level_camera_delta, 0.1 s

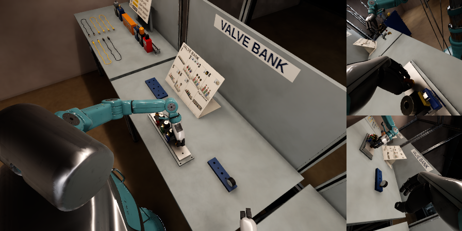R 275 805 120, 35 85 41, 1 -44 90, 30, tips 15 24 125, 24 69 125, 6 69 125. L 29 915 519, 0 100 0, -48 0 88, 6, tips 15 -36 124, 24 -59 125, 6 -54 124. Base. Camera 977, 0 79 61, 100 0 0

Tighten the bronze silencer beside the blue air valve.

R500500500500500500501t500500500i500500500 L499500498500552500494t501487496i499508497m500504499 B500500500
